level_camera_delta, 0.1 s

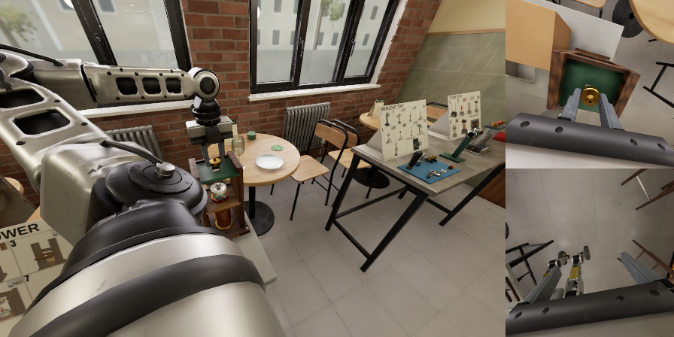R 397 263 -208, 0 100 0, 50 0 -87, 110. L -113 273 424, 0 100 0, 91 0 42, 33. Base. Head 60 35. Camera 589, 0 58 81, 100 0 0

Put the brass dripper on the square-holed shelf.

L500505500500500500467 B500500500 E500500
